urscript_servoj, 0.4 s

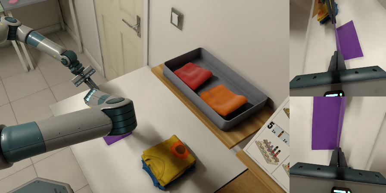R joints 93 18 -125 108 -127 61 16, 621 -66 95, 41 0 -91, 91 0 41, 3. L joints 66 53 -94 106 -101 27 -50, 617 148 103, 32 -64 -70, -91 0 -42, 3. Torso joints 782. Base. Camera 296 -793 1115, 37 58 -73, 84 -54 0
servoj([1.6214, 0.3144, -2.1781, 1.8870, -2.2194, 1.0691, 0.2874]) # right
rq_move(249) # right
servoj([1.1585, 0.9186, -1.6455, 1.8417, -1.7553, 0.4717, -0.8683]) # left
rq_move(250) # left
set_torso([0.782])
set_base([0.000, 0.000, 0.0000])

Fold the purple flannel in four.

servoj([1.5134, 0.3000, -2.2241, 2.0411, -2.5817, 1.2860, 0.5601]) # right
rq_move(255) # right
servoj([0.9113, 0.9774, -1.5145, 1.9703, -2.3175, 0.3926, -0.5862]) # left
rq_move(255) # left
set_base([0.000, 0.000, 0.0003])
